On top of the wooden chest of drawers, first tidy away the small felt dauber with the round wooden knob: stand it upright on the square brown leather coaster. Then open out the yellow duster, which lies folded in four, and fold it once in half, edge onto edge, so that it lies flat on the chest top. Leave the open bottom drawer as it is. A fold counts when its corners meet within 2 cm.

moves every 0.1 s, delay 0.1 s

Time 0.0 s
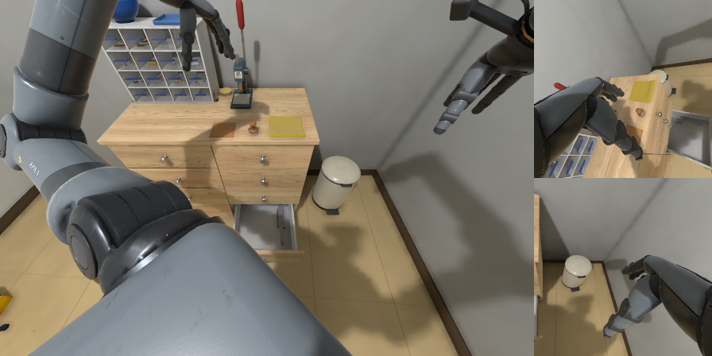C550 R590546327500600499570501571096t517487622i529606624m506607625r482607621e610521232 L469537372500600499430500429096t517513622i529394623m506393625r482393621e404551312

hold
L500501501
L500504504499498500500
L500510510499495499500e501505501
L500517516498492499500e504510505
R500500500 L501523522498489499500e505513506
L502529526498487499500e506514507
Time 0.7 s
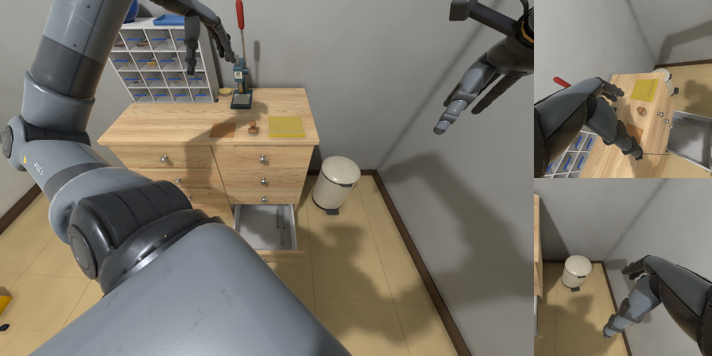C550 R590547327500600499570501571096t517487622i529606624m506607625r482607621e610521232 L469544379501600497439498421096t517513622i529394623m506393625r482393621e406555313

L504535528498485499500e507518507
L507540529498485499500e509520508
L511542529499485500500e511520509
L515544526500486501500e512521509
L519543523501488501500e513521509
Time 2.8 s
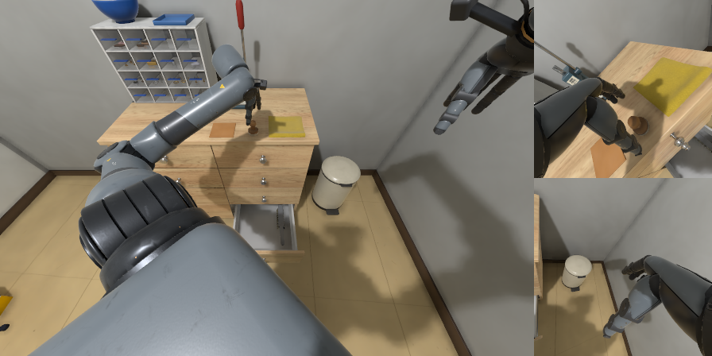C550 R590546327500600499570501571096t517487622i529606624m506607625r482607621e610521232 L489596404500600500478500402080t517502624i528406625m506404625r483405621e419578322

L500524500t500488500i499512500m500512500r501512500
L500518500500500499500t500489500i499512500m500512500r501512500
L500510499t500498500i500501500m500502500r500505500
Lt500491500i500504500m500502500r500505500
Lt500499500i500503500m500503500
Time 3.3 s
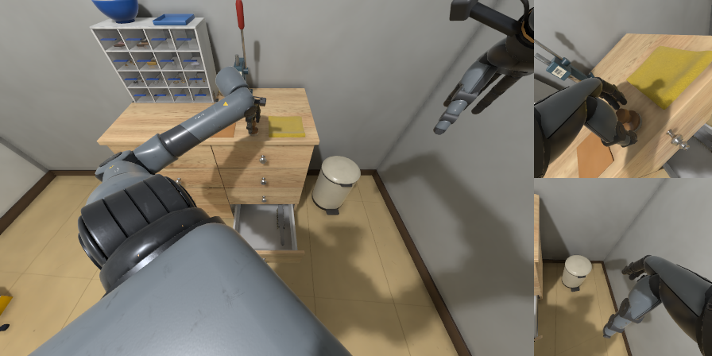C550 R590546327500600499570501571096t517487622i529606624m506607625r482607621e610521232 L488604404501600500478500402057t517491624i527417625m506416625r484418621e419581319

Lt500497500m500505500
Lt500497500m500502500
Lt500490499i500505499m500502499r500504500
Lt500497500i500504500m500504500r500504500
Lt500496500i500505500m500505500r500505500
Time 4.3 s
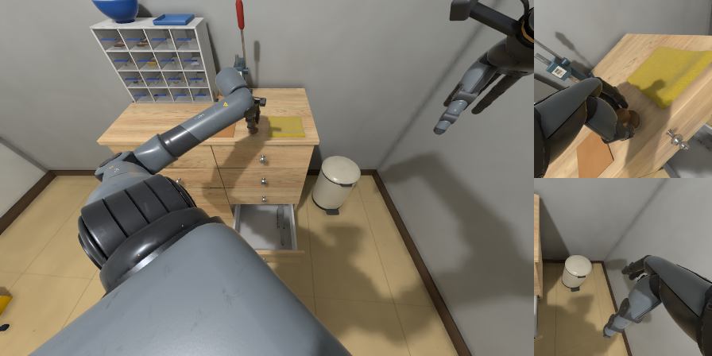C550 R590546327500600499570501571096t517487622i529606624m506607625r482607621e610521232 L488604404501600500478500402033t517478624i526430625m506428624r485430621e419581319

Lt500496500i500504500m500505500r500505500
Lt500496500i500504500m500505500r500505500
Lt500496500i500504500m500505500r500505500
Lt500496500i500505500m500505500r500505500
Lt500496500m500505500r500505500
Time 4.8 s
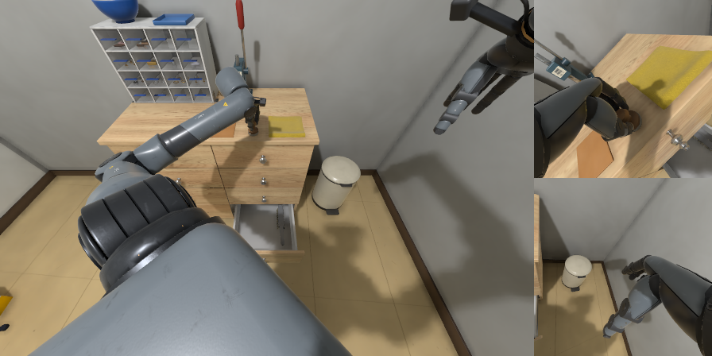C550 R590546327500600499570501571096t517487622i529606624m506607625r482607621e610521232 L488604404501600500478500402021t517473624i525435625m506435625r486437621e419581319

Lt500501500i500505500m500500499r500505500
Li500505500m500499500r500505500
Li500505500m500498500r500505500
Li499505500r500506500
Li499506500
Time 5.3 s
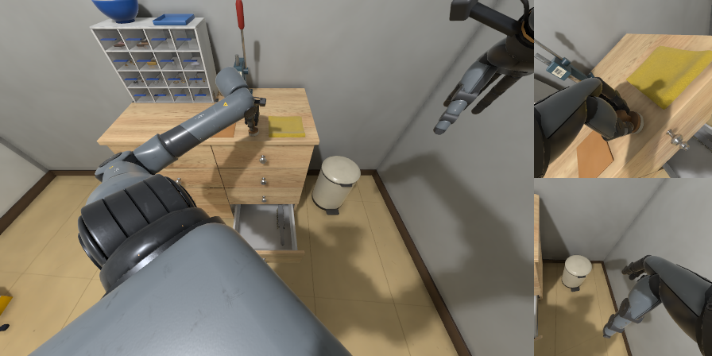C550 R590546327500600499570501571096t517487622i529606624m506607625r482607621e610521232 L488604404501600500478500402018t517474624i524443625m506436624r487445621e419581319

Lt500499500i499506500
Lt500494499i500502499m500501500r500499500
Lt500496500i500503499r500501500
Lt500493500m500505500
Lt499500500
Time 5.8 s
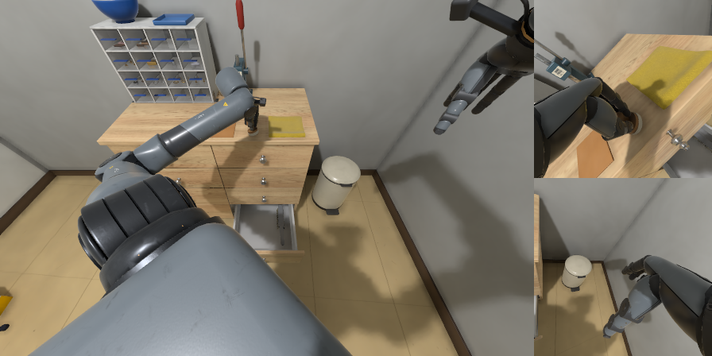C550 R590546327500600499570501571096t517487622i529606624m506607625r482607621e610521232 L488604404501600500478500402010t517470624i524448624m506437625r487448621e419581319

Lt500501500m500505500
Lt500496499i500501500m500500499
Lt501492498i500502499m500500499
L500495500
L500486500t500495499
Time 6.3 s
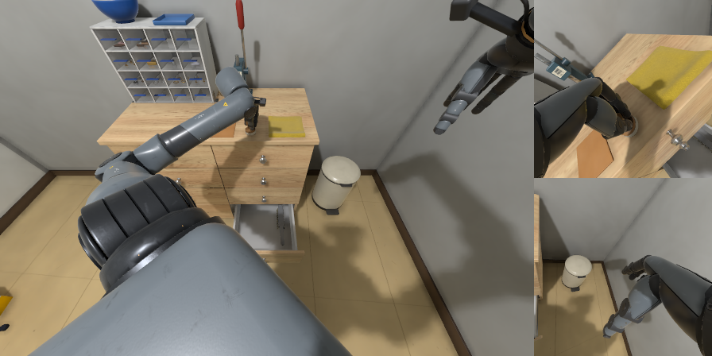C550 R590546327500600499570501571096t517487622i529606624m506607625r482607621e610521232 L488603404501600500478500402004t518465623i524451623m506439624r487448621e419581319

L496478501i500501500m500502499r500501499
L487473502500499500500t499496499i500502500m500503499r500502499
L473478503500496501500t500495499
L459493505500494501500i500503499
L452505507500494500500t500494499m500504499
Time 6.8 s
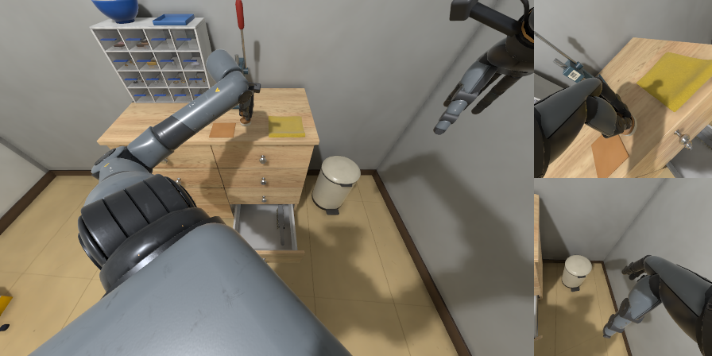C550 R590546327500600499570501571096t517487622i529606624m506607625r482607621e610521232 L477593405500600500483500401002t517464623i524451624m506439624r487449621e416579318

L451509507500494500500t500493498i500503499
L458508506500494501500t500492498i500503499
L470506504500496501500t500492497i500504498m500504498e492500490
L482503502500498501500t500491497i500505498m500505498r500503500
L492501501
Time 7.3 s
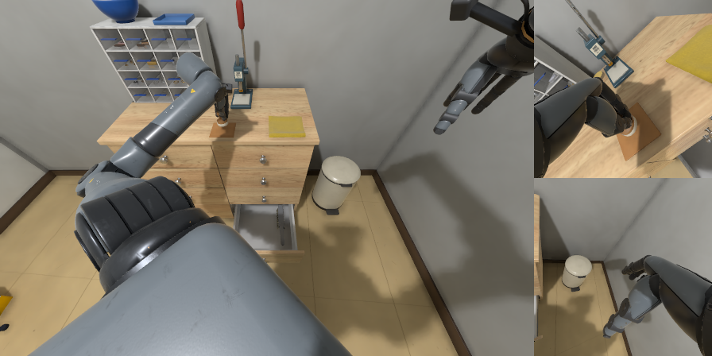C550 R590546327500600499570501571096t517487622i529606624m506607625r482607621e610521232 L458596408500600500491500400001t517464623i524452623m506440624r487449621e412581311

hold
Lt501490497r500502499
L500499499500499500500m500503499
L500499499
L500500500500500500500
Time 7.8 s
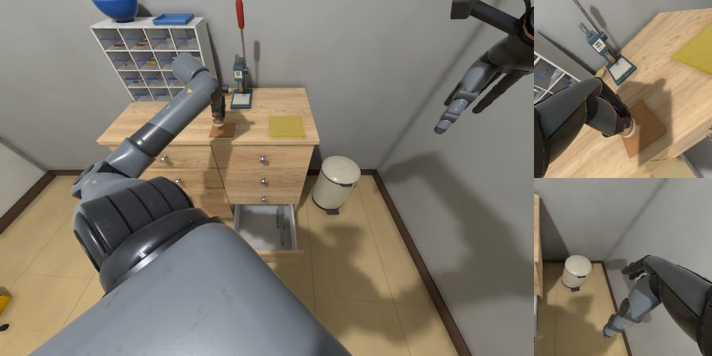C550 R590546327500600499570501571096t517487622i529606624m506607625r482607621e610521232 L458597408500600500492500400000t517463623i524452624m506441624r487450621e412581310

L501501500
L501503500r500502499
L502505500
L502505501
L502505501
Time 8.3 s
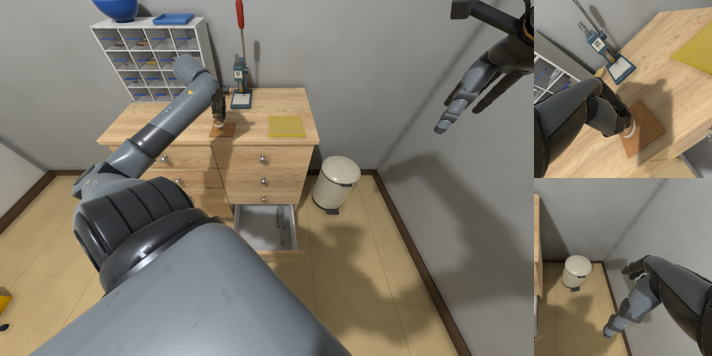C550 R590546327500600499570501571096t517487622i529606624m506607625r482607621e610521232 L458598408500600500492500400000t517463623i524452624m506441624r487450621e412581310

L501505500
L501505500
L501505500
L500506500
L500506500
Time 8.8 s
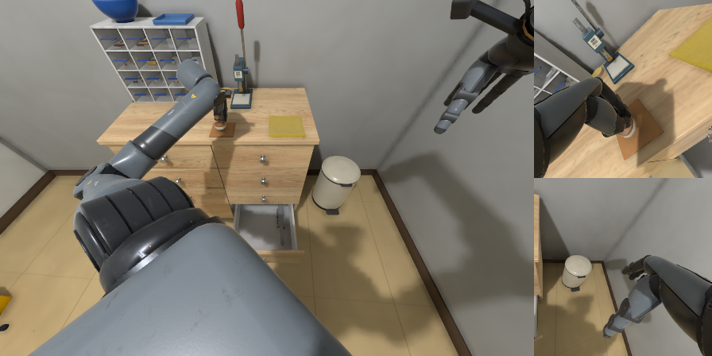C550 R590546327500600499570501571096t517487622i529606624m506607625r482607621e610521232 L459601408500600500492500400000t517463623i524452624m506441624r487450621e412582310

L500505500
L500505500
L500505500
L500505499
L500504499
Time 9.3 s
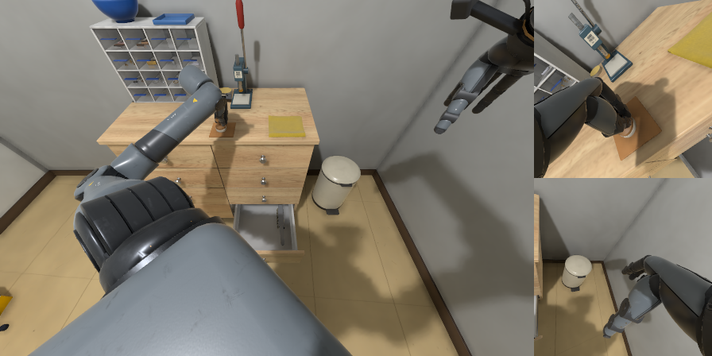C550 R590546327500600499570501571096t517487622i529606624m506607625r482607621e610521232 L459604409500600500492500400000t517463623i524452624m506441624r487450621e412583309

L500499500
hold
hold
L500500500
hold
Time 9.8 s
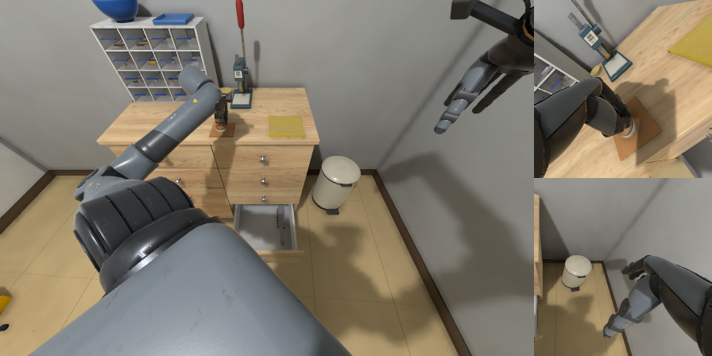C550 R590546327500600499570501571096t517487622i529606624m506607625r482607621e610521232 L459604409500600500492500400000t517463623i524452624m506441624r487450621e412583309

hold
Lt500494498i500503499m500502499
Lt500499500i500501500m500501500r500501500
Lt500501500i500499500m500499500r500499500
Lt500502500i500499500m500498500r500498500
Lt500502500i500496501m500497500r500497500
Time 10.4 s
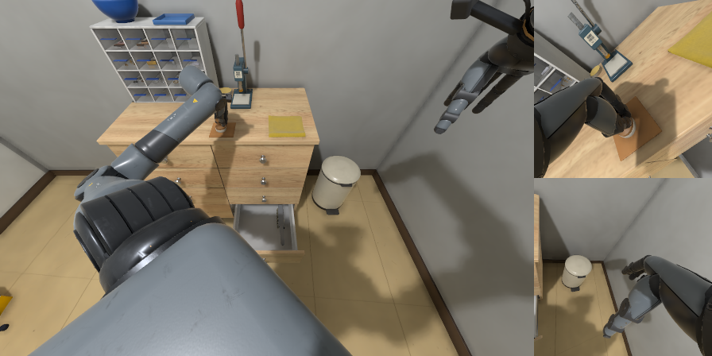C550 R590546327500600499570501571096t517487622i529606624m506607625r482607621e610521232 L459604409500600500492500400003t517465623i524451624m506440624r487449621e412583309

Lt500502500i500497500m500497500r500497500
Lt500507500i501490500m500493500r499491500
Lt500513500i502481500m500488500r498480500
Lt500517500i502479500m500485500r498477500
Lt499515500i502481500m500487500r499485500
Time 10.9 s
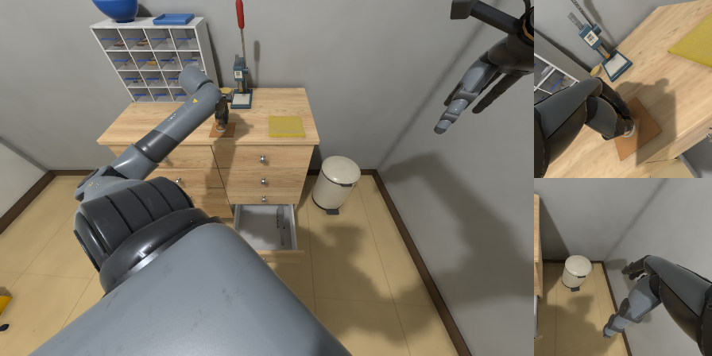C550 R590546327500600499570501571096t517487622i529606624m506607625r482607621e610521232 L459604409500600500492500400023t517474623i525437624m506430624r486435622e412583309

Lt499508500i501488500m500493500r499490499
Lm500498500
Lr500497500
Lr500499500
L500497499
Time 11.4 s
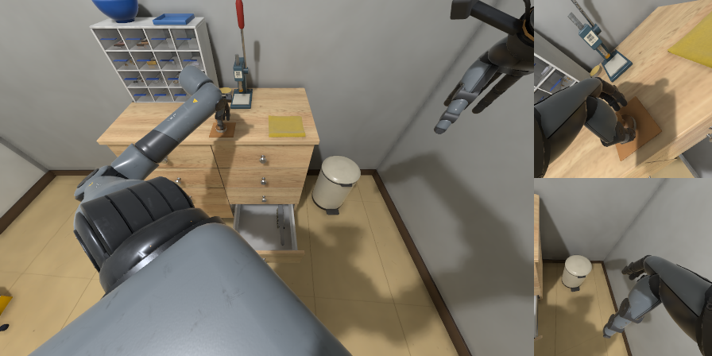C550 R590546327500600499570501571096t517487622i529606624m506607625r482607621e610521232 L459604409500600500492500400046t517485623i526422624m506421624r485421621e412583309

L500490499
L501480500
L503470501
L509467503
L522475510
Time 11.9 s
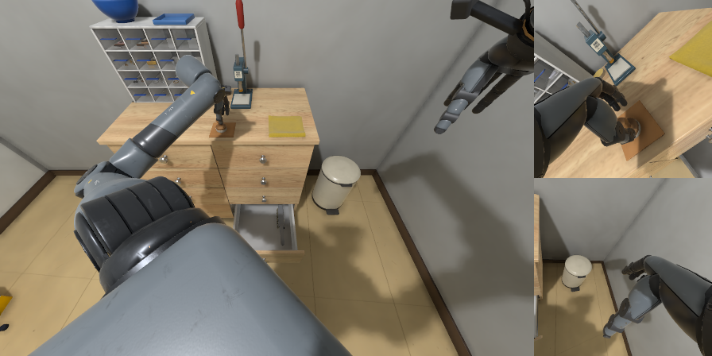C550 R590546327500600499570501571096t517487622i529606624m506607625r482607621e610521232 L460594409500600500492500400046t517485623i526422624m506421624r485421621e413580314

L535486516
L543494518
L546499518
L547503516500499499500
L548505514500498499500
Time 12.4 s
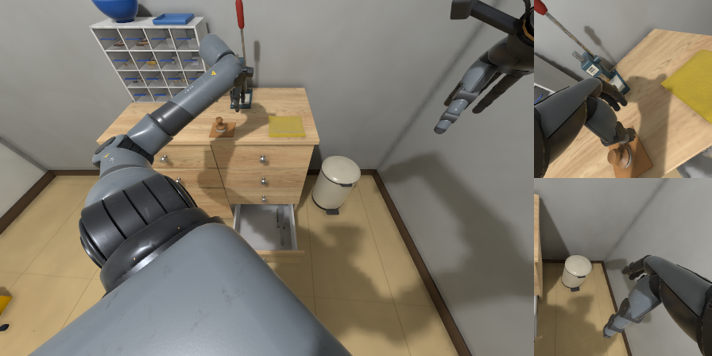C550 R590546327500600499570501571096t517487622i529606624m506607625r482607621e610521232 L480589417499600500492499400046t517485623i526422624m506421624r485421621e424572329

L549506511501497499500
L549507509501497499500
L546508508500497499500
L540507507500497499500
L530505505501498500500
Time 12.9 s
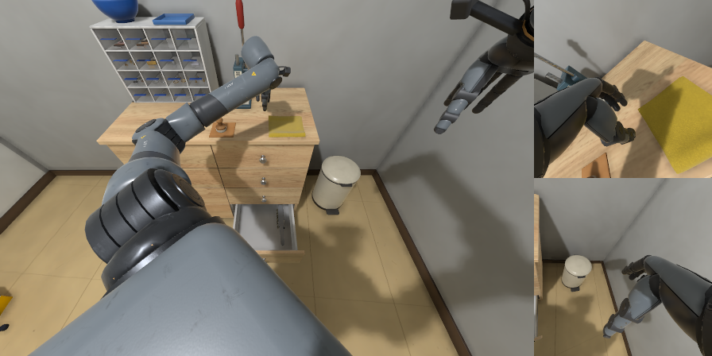C550 R590546327500600499570501571096t517487622i529606624m506607625r482607621e610521232 L505592423500600499499499400046t517485623i526422624m506421624r485421621e442572340

L519503503501499500500
L509501501
hold
hold
hold
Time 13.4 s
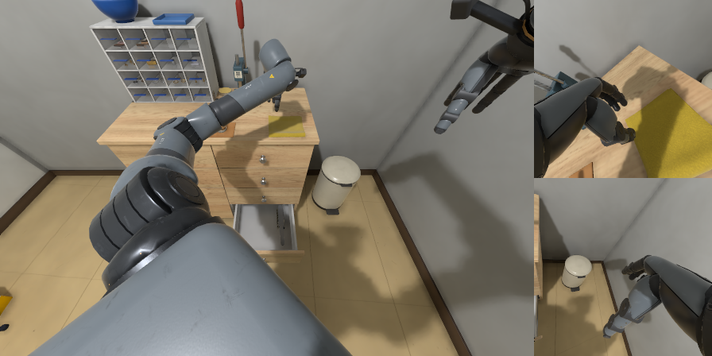C550 R590546327500600499570501571096t517487622i529606624m506607625r482607621e610521232 L512593425500600500500500400046t517485623i526422624m506421624r485421621e447572341

L495509501501499500500t500496500i500503500m500503500r500504500
L491519502503499500500t500495500i500505500m500505500r500505500
L490524502503500500500
L491523501503500500500t500496500i500504500m500504500r500504500e488506493
L495521501t500499500i500501500m500500501e492504495
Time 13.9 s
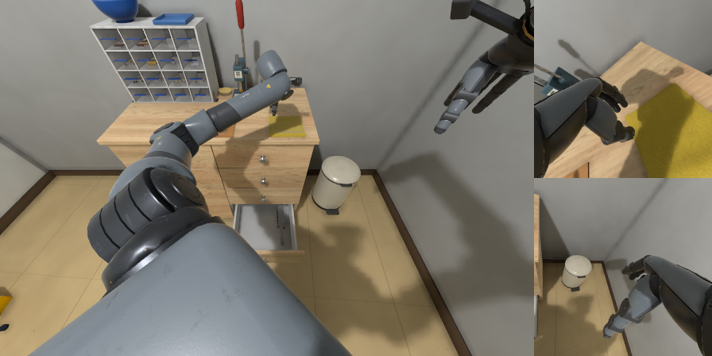C550 R590546327500600499570501571096t517487622i529606624m506607625r482607621e610521232 L508601425500600503501503400038t517480623i526426624m506426624r485426621e442576338

L499517500t501495500i500503500m500501500
L500510500t500502500i500499500
Lt500497500i500502500m500502500
Lt500501500i500501500
Lt500496500i500502500m500501500
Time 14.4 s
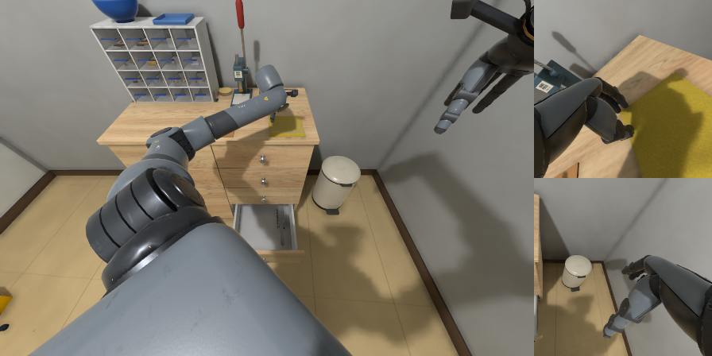C550 R590546327500600499570501571096t517487622i529606624m506607625r482607621e610521232 L507607426500600504501504400033t517478623i526429624m506428625r485428621e442577338

Lt501492499i500504499m500502499
Lt500501500i500499500m500501500
hold
L500500500i500498501m500499501
L500501500m500499500
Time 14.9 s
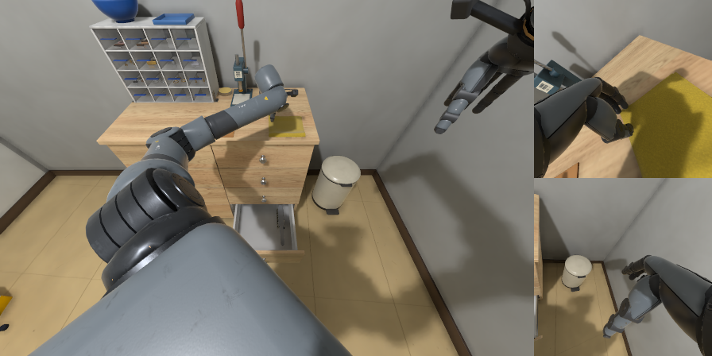C550 R590546327500600499570501571096t517487622i529606624m506607625r482607621e610521232 L507607426500600504501504400032t517478623i526428625m506429625r485428621e442577338

hold
L500501499
L500502499
hold
L500501500
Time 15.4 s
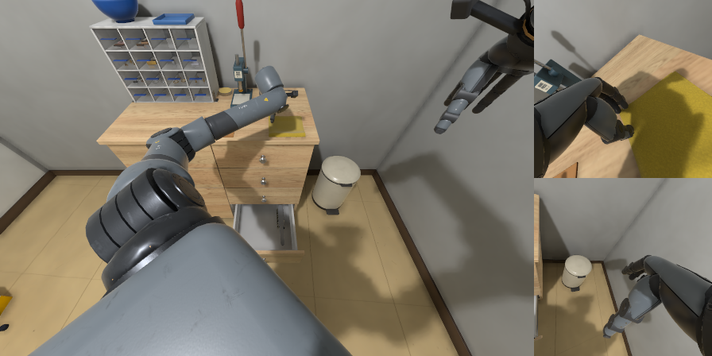C550 R590546327500600499570501571096t517487622i529606624m506607625r482607621e610521232 L507608426500600504501504400033t517478623i526429625m506428625r485428621e441577338

hold
hold
L500500500
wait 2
Lt500496500i499506500m500505500r500505500
hold
Li499506500m500505500r500505500
Lt500497501i499506500m500505500r500505500
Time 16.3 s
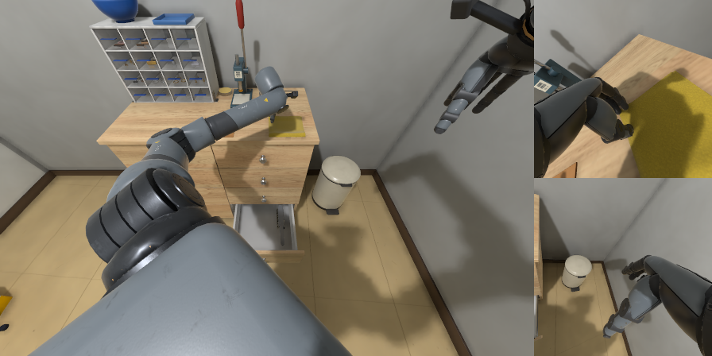C550 R590546327500600499570501571096t517487622i529606624m506607625r482607621e610521232 L507608426500600504501504400026t517475623i525434625m506432625r486432621e442577337

Lt500497501i499506500m500505500r500505500
Lt500496500i499506500m500505500r500505500
Lt500494500i499507500m500505500r500505500
Lt500494500i499507500m500505500r500505500
Lt500495500i499507499m500505500r500505500
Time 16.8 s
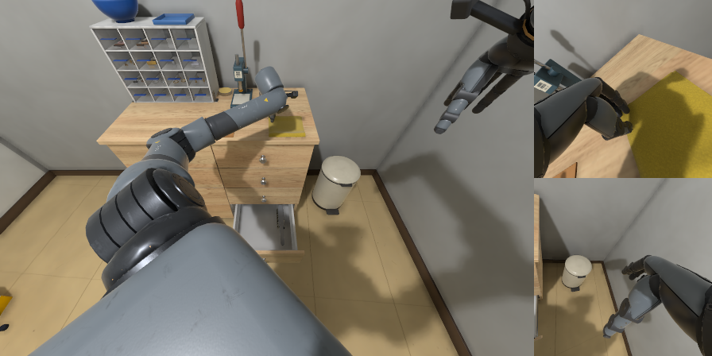C550 R590546327500600499570501571096t517487622i529606624m506607625r482607621e610521232 L507608426500600504501504400010t517469624i524443625m506440625r486440621e442577337

Lt500495500i500505499m500505500r500505500
Lt500494500m500505500r500505500
L500500500t500494500m500505500r500505500
Lt500494500i500501500m500504500r500504500
Lt500498499m500501500
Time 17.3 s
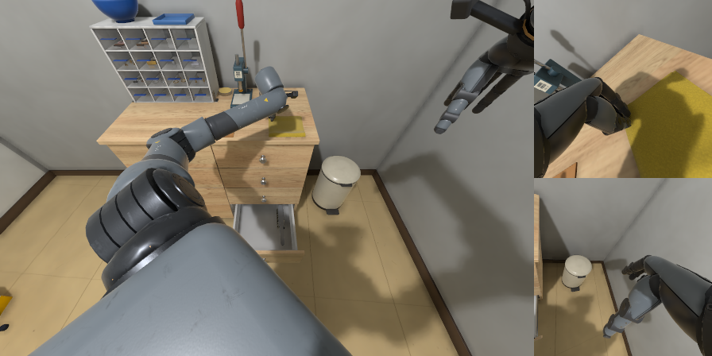C550 R590546327500600499570501571096t517487622i529606624m506607625r482607621e610521232 L507608426500600504501504400000t517462624i524448624m506447625r487446621e442577338

L500500500t501494498i500504499m500502499
Lt501492498i500505499m500502499
Lt501492498
L500496499t500496499i500503499m500501500
L500489497i500503499
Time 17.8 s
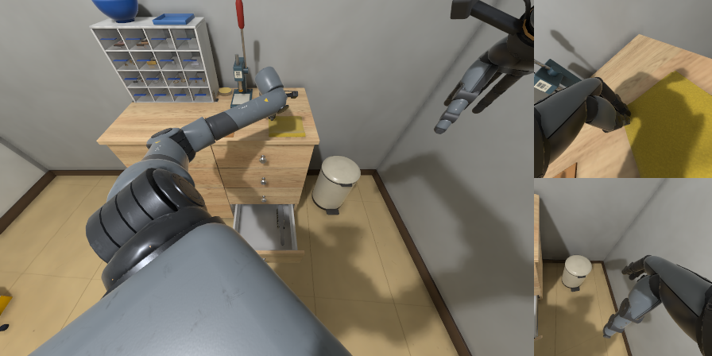C550 R590546327500600499570501571096t517487622i529606624m506607625r482607621e610521232 L507608426500600504501504400000t517459624i524448625m506449624r487448621e441577338

L500482495i500502499
L500477493
L499474489
L499472486i500503499
L500476486
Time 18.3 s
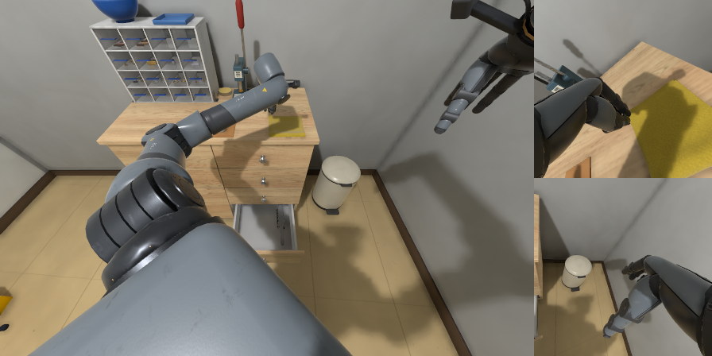C550 R590546327500600499570501571096t517487622i529606624m506607625r482607621e610521232 L507594420500600505501505400000t516459624i524448625m506449625r487448621e439574338

L500481489
L500489494
L500496498
hold
hold
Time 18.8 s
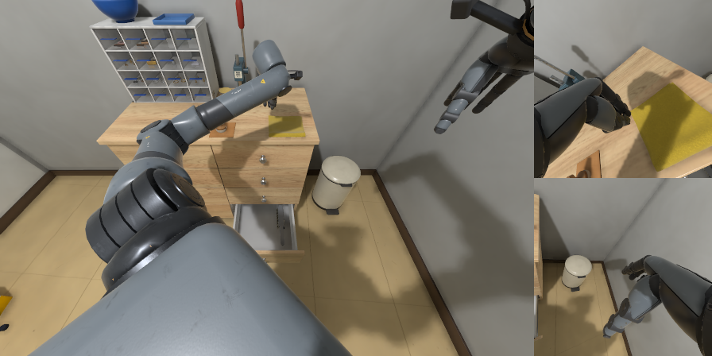C550 R590546327500600499570501571096t517487622i529606624m506607625r482607621e610521232 L507590418500600504501504400000t516459624i524448625m506449625r487448621e438572338

hold
L500500499
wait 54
L500501501
L500508506t501499499i500500499m500498500r500498500
L500517511t500508500i501491500m500492500r499491500
L501526516t500516500i501485500m500479502r498482501
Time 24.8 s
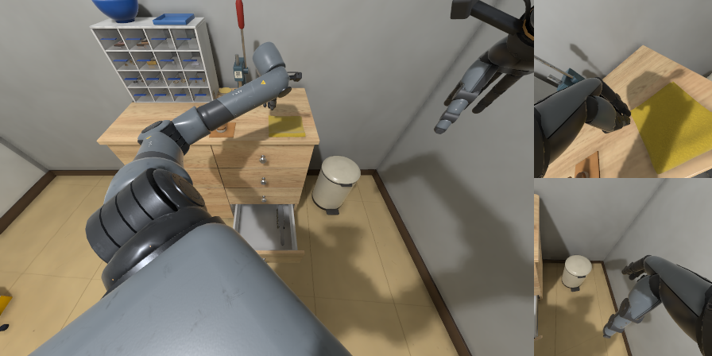C550 R590546327500600499570501571096t517487622i529606624m506607625r482607621e610521232 L507594420500600504501504400000t517460623i524447625m506447624r487446621e439573338

L501529519t500518500i502484500m500485500r499486500
L501526514i501487500m500487500
L500520507r499494499
L499516502
L499513500e498502498
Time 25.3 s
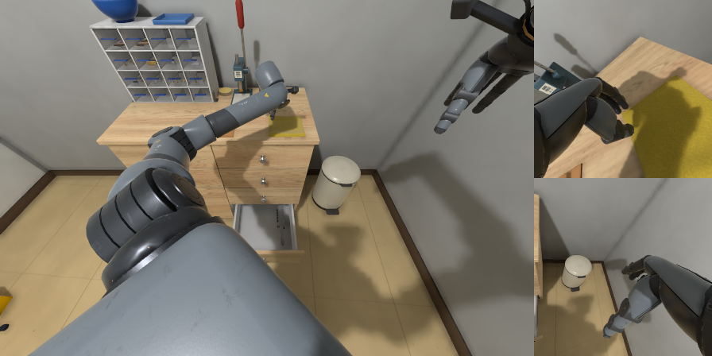C550 R590546327500600499570501571096t517487622i529606624m506607625r482607621e610521232 L507607426500600504501504400033t517478623i526429625m506428625r485429621e442577338

L500508500e498500499
hold
hold
hold
hold
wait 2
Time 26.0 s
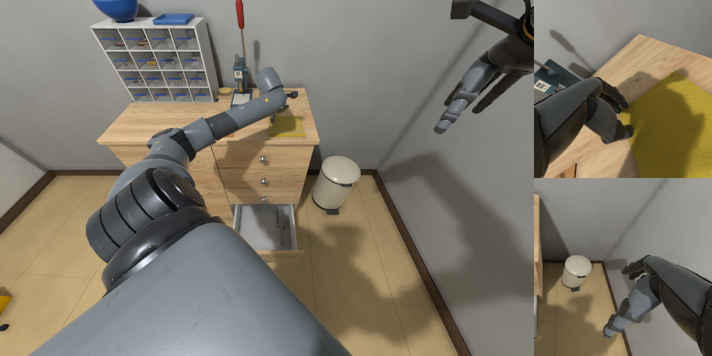C550 R590546327500600499570501571096t517487622i529606624m506607625r482607621e610521232 L507609426500600504501504400033t517478623i526429625m506428625r485428621e442577338

L500500500
L500501500
hold
L500502500
hold
L500501500
L500501500
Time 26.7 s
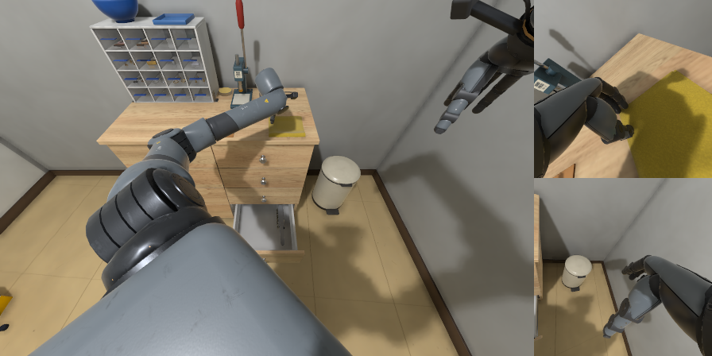C550 R590546327500600499570501571096t517487622i529606624m506607625r482607621e610521232 L507610426500600504501504400033t517478623i526429625m506428625r485428621e442578338

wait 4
L500501500
hold
hold
L500501500
Lt501500501i500499500
hold
hold
L500502500t500495500i500505500m500506500r500504500
Lt500494500
L500501500t500494500r500504500
